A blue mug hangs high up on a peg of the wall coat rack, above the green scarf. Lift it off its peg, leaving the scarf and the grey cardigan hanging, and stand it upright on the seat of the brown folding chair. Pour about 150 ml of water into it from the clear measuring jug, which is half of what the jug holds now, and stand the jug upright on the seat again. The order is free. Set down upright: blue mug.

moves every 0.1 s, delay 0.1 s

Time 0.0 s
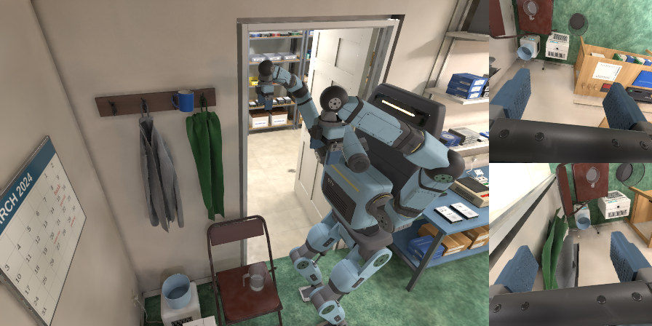C533 R524617566500600500527500404094e580617635 L563607429500600500527500404094e650608414

hold
R500498500 L500497500
R500491500e500491500 L500491500e500491500
R500483500e500482500 L500483500e501482500
R501477500e500478499 L501477500e500478500
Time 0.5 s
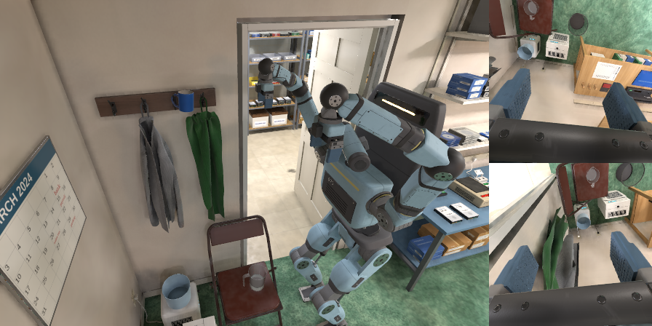C533 R524613566500600500527500404094e581613634 L562603429500600500527500404094e650604414

R501475500e499479498 L501475500e498479501
R500477500e499479498 L500477500e498480501
R499480500e500480499 L499480500e499480500
R499481500e500480500 L499481500e500480500
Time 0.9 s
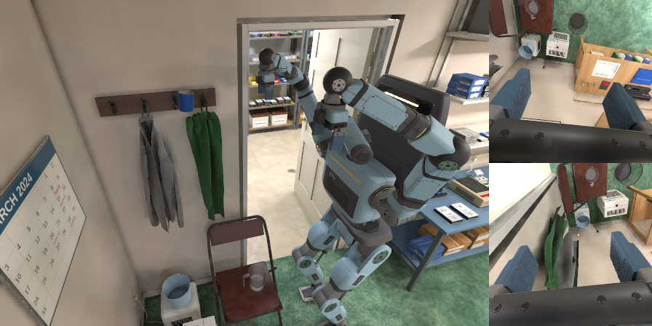C533 R524603566500600500527500404094e580606634 L563594428500600500527500404094e649597415

R500483500e500480501 L500483500e501480499
R501489500e500484504 L501489500e503483498
Re500492503
hold
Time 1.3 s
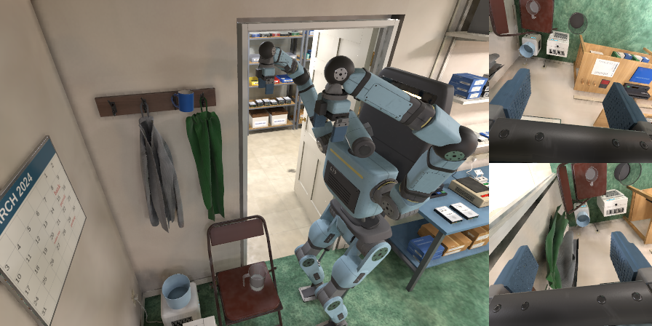C533 R524597566500600500527500404094e580597635 L563588429500600500527500404094e650588414

L499500500
hold
hold
R497501496497501500500
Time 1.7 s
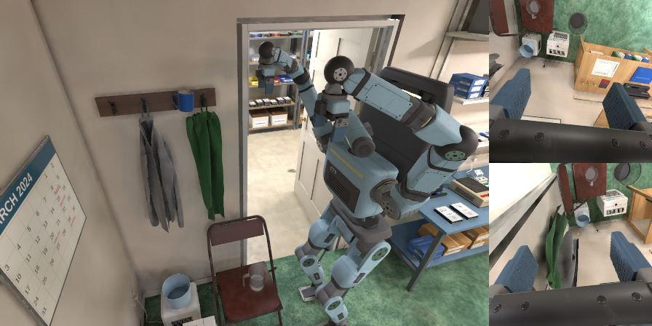C533 R524597566500600500527500404094e580597635 L562588429500600500527500404094e650588414

R492504490493502499500e487508501
R484507482487505499500e479513503
R477509475481507498500
R472508470477509498500
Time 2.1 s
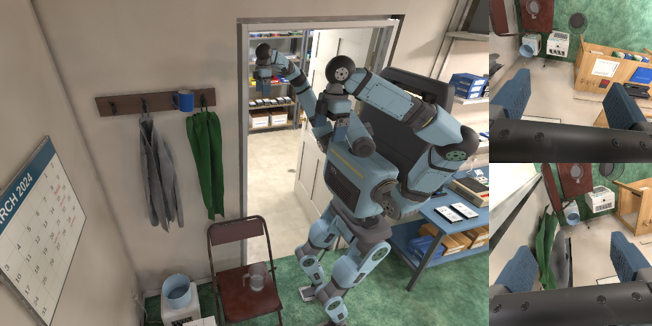C533 R520599560501599485521485403094e575600635 L563588429500600500527500404094e650588414

R470506468474512498500
R471502468473513498500e478520506
R471498471473513499500e479520507
R470496475473514499500e485517508
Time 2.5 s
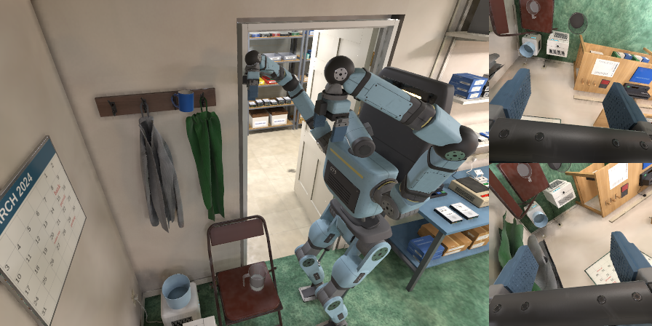C533 R506601546498586449504449414094e566607637 L563588429500600500527500404094e650588414

R470494477473515499500e489514509
R471492480473515500500e491513510
R472490482473514500500e493513510
R472489485473514500500
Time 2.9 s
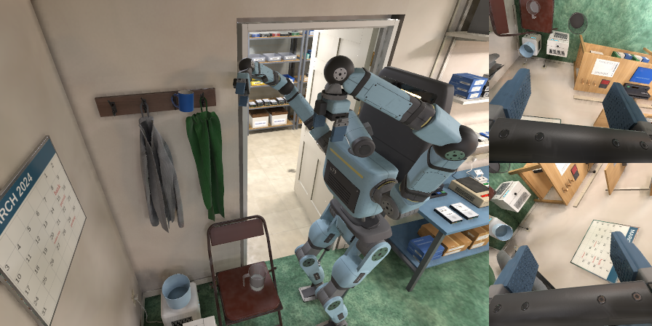C533 R492598535483556419485417446094e560615641 L562588429500600500527500404094e650588414

R472490488474515500500
R473490491474515500500
R473491493473515500500
R475491495473515500500
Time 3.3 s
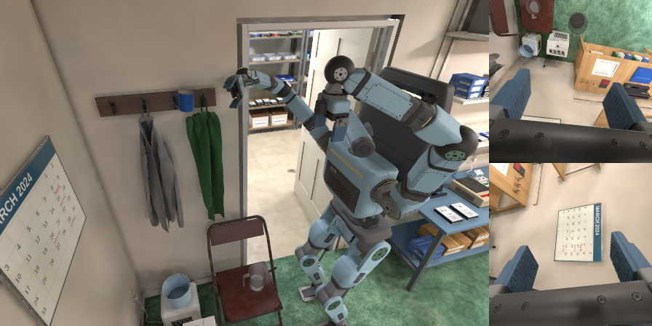C533 R479594531463521409477404487094e557620644 L562588429500600500527500404094e650588414

R476493497474515499500e500501502
R477495499474515498500e504495498
R479496500474515497500
R480498502475515496500
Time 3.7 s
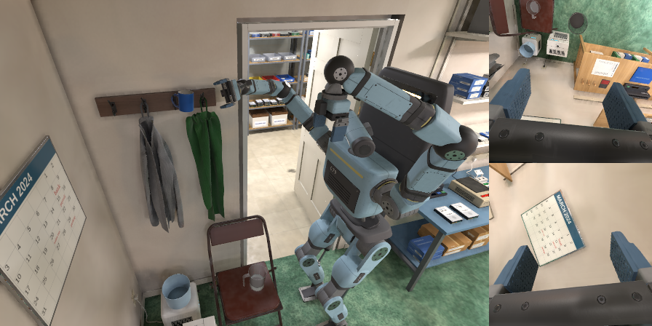C533 R469591530443488419476408531094e557619643 L563588429500600500527500404094e650588414

R481499504476516496500e511477483
R482502506477517495500e508479481
R483503507477518494500e498490483
R483506509477519493500e488503487
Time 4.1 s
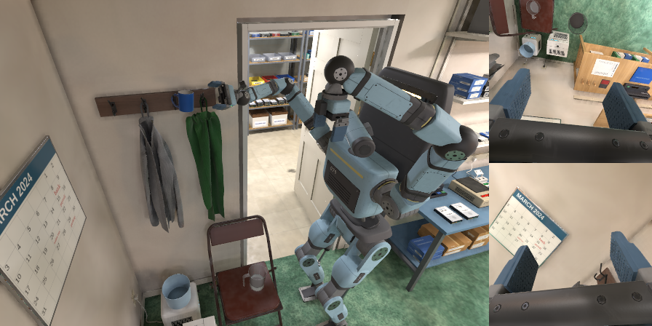C533 R462591532426469440481425563094e560613638 L563588429500600500527500404094e650588414

R483508510478519492500e482511488
R483510512479519492500e484508485
R484510513480520492500
R485509514480521492500
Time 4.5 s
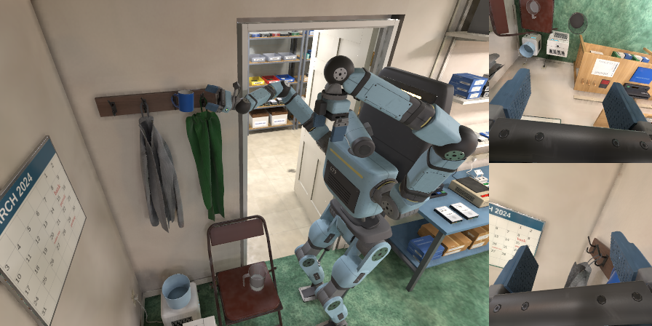C533 R453596538408465481498455589094e553615630 L562588429500600500527500404094e650588414

R486508515480521492500
R485508517481521492500
R483509519481521492500
R483509520481521492500
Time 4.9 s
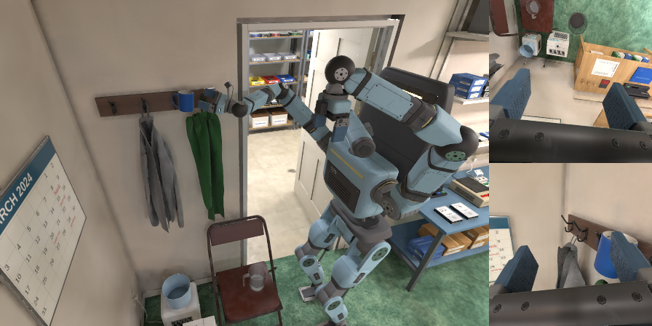C533 R448599545405475516521479595094e549615622 L563588428500600500527500404094e650588414

R484508521481522492500
R485508520482522492500
R487507519483522492500
R489505517484520492500
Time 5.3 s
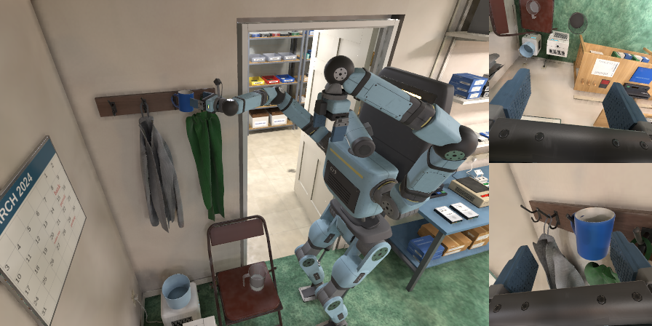C533 R440604555416499555555503584094e542619606 L563588429500600500527500404094e650588414

R491504514487517493500e493505471
R494504509491512495500
R497501505495508498500
R499500503498504499500
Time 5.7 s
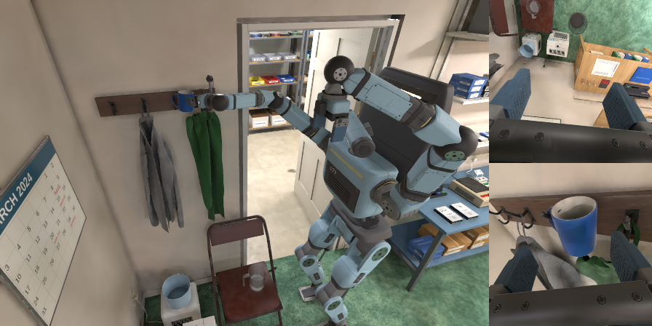C533 R437605560428514568570509571094e540620598 L562588429500600500527500404094e650588414

hold
hold
R498501502
R495504506
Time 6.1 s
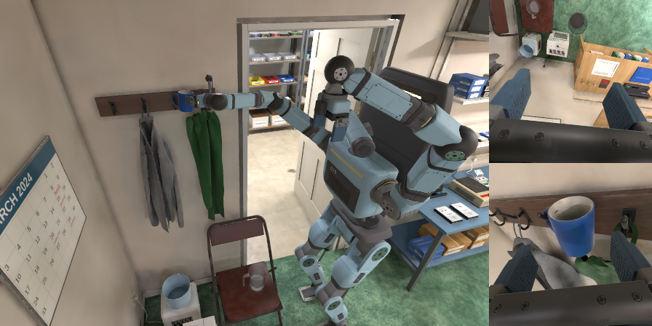C533 R437605560430515570571509570094e539621596 L563588429500600500527500404094e650588414

R490508511
R485511516
R482512520501500501500
R481513521
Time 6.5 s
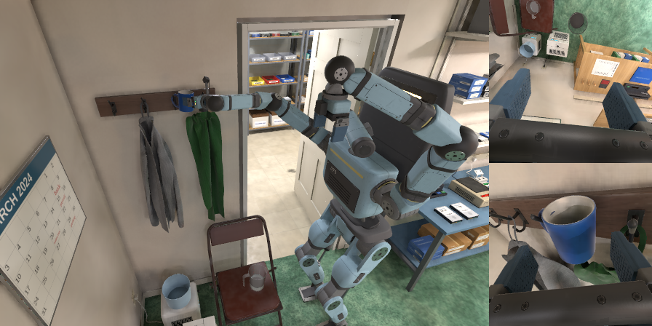C533 R432609566430514570571509570094e538623598 L563588428500600500527500404094e650588414

R482510519
R483507518
R486505514
R489503511
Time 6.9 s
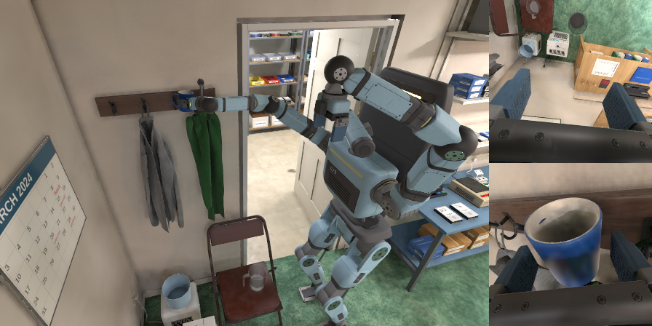C533 R424613574430514570571509570094e535628601 L563588429500600500527500404094e650588414

R492502508
R495502505e500499500
R498501502
hold
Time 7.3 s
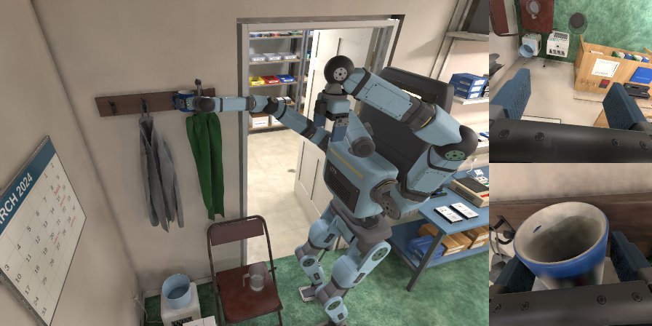C533 R421614578430514570571509570094e534629601 L562588429500600500527500404094e650588414

hold
R500500500500500500460
R499500500500500500460
R500500500500500500460
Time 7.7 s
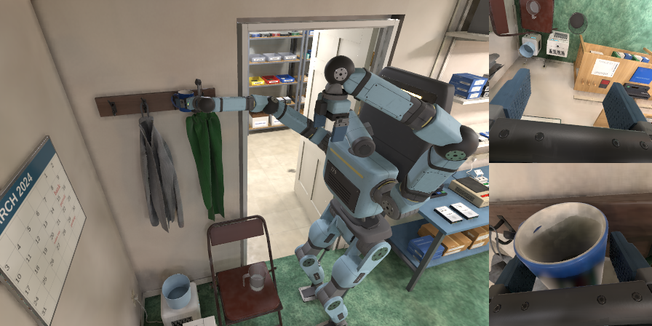C533 R421614577430514570571509570082e534629601 L563588429500600500527500404094e650588414

R500500499500500500490
R500500499500500500490
R499499499500500500490
R498496497
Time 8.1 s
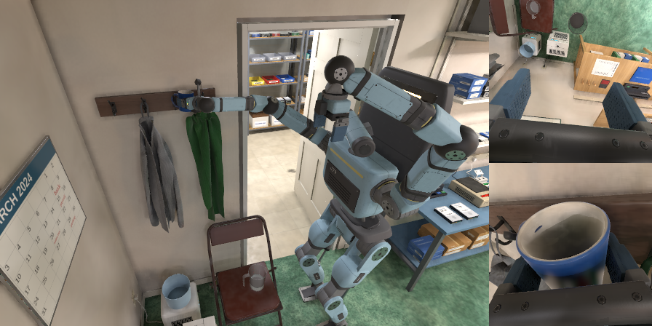C533 R421614577430513570571509569078e534629600 L563588429500600500527500404094e650588414

R497493494
R499488491
R501482487
R505479482
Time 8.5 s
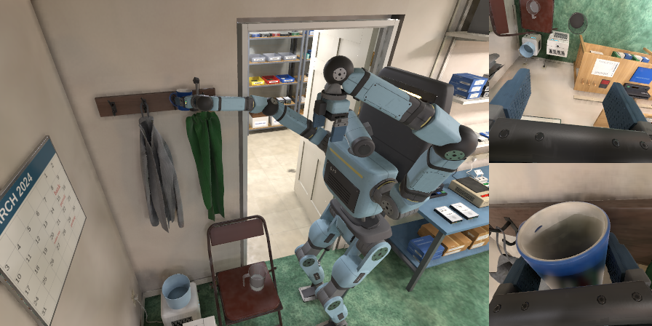C533 R420609574430514570571509570078e534629594 L562588429500600500527500404094e650588414

R508479478
R511481474
R514486469
R518492465
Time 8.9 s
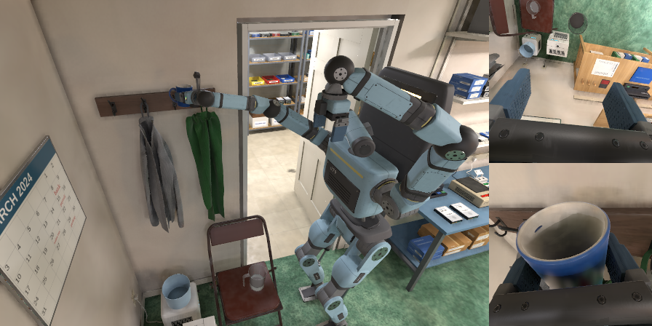C533 R424602562430514570571509570078e535627583 L562588429500600500527500404094e650588414

R522497461500500501500e508492484
R523499461e508493484
R521500465e506496484
R516500473e505497487
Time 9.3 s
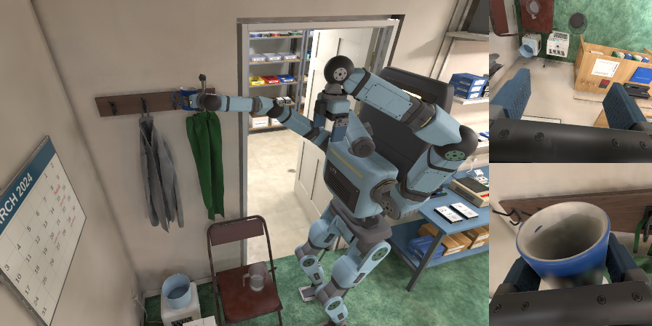C533 R434601545430513570571510570078e538625576 L563588429500600500527500404094e650588414

R510500482
R505500491
hold
hold
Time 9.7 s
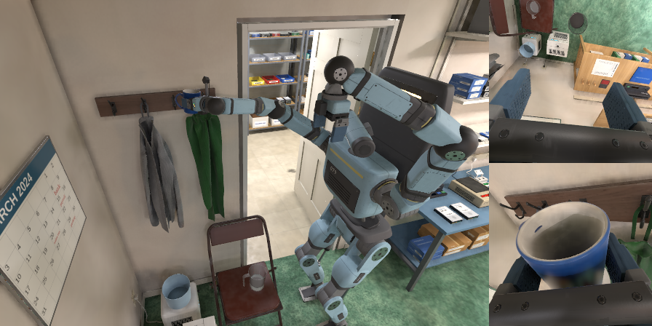C533 R436601540430513570571510570078e539624573 L562588428500600500527500404094e650588414

hold
hold
R501500499
hold
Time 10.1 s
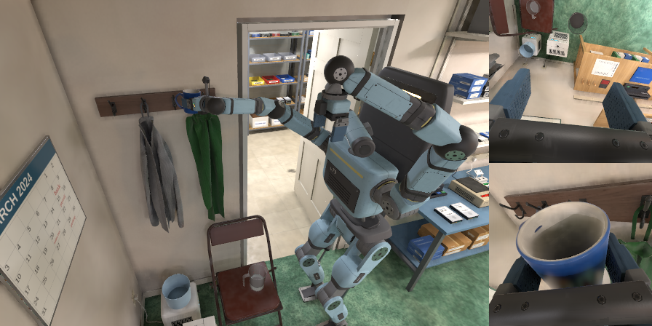C533 R436601540430513570571510570078e539624573 L562588429500600500527500404094e650588414

R500501500 L500502500
R500504501e501505500 L500505500e500506500
R501509500e501510500 L501509500e500511501
R501512500e501514499 L501513500e500515501
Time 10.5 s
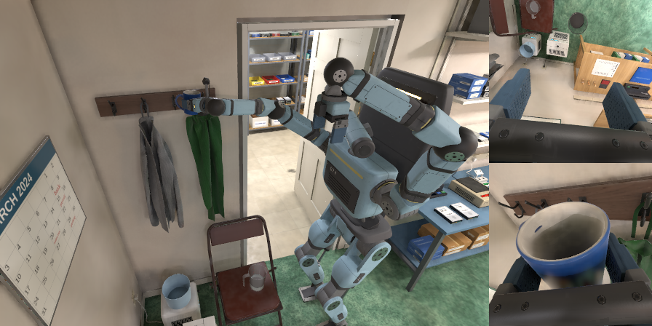C533 R436604540430513570571510570078e539627573 L562590429500600500527500404094e650590414

R500515500e500517499 L500517500e500517500
R500519500e500519501 L500520500e500519499
R501523500e499520503 L500523500e501520498
R501524500e499520504 L501525500e502521497
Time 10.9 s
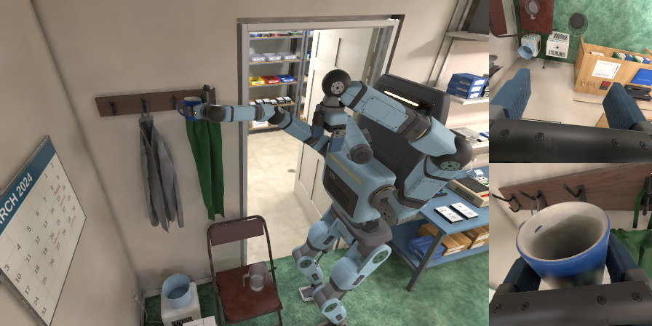C533 R436613540430513570571510570078e539635574 L562599429500600500527500404094e650599414

R500522500e500520501 L501522500e501520499
R501518500e500520499 L501518500e500520501
R501519499e500520500 L501520500e500520500
R501519500e500520500 L500520500e500520500
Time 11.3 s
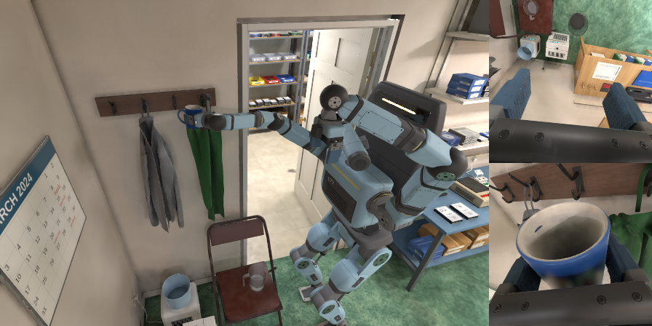C533 R437621540430513570571510570078e539641574 L562607429500600500527500404094e651605413

R500518500e500519500 L500519500e499520500
R500517500e501519499 L500518500e499519500
R501518500e501519499 L501518500e500519501
R501519500e500520501 L501520500e500520501
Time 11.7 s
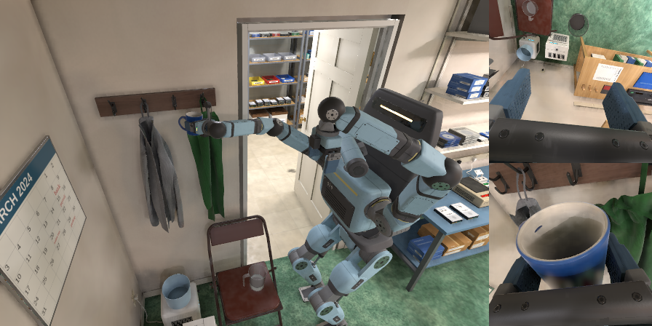C533 R436630540430513570571510570078e539650574 L562616429500600500527500404094e650614413

R501519500e500520500 L501520500e500520500
R500520500e500520500 L500520500e500520499
R500519500e500520500 L500520500e500520500
R500518500e500519500 L501519500e500520500
